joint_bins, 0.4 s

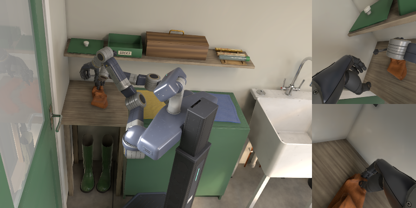R joints 12 91 -85 41 49 -73 63, 746 -184 867, 7 -5 -100, 86 -50 9, 0, tips 16 37 125, 22 52 126, 4 51 126, -13 47 122, -28 49 109. L joints -46 101 41 58 -65 -100 -5, 589 15 1100, 0 0 -100, -100 0 0, 38, tips 15 -20 124, 21 -73 125, 4 -73 125, -13 -74 122, -28 -75 109. Torso joints 420. Base. Camera -534 1057 2098, 43 -67 -60, -79 -61 12

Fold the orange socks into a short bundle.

137 133 121 160 106 121 154 0 128 128 128 128 128 128 128 128 128 128 128 128 128 128 128 128 128 128 127 128 128 128 101 128 128 128 128 128 128 128 128 128 128 128 128 128 128 128 128 128 128 128
